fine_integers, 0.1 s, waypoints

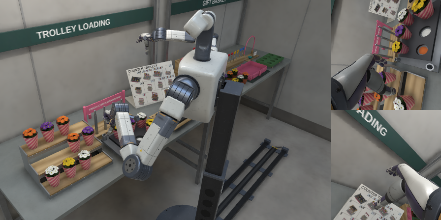R 579 -480 485, 37 -21 -90, 78 -45 43, 96, tips 15 -12 123, 21 106 124, 4 106 125, -13 107 122, -28 104 102. L 475 140 237, 37 19 -91, -46 89 0, 81, tips 15 1 124, 24 -95 126, 6 -95 126, -10 -40 66, -21 -39 59. Base. Camera -211 1174 1132, 29 -80 -53, -93 -37 6
57860,-47968,48491,23757,13738,3055,9600,1497,-1196,12309,2110,10565,12424,396,10619,12530,-1254,10669,12162,-2813,10437,10222,47484,14047,23652,-6505,26381,1412,8115,1528,130,12440,2361,-9469,12556,587,-9502,12550,-980,-3997,6584,-2135,-3890,5933,0,0,0

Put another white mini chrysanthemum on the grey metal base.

57848,-47990,48444,23759,13734,3047,9600,1493,-1193,12310,2113,10562,12425,393,10616,12531,-1256,10666,12164,-2815,10434,10224,53064,25592,22750,-6610,26348,1441,8152,1535,124,12442,2358,-9485,12554,582,-9569,12550,-984,-3987,6580,-2081,-3899,5902,-9,-1,0
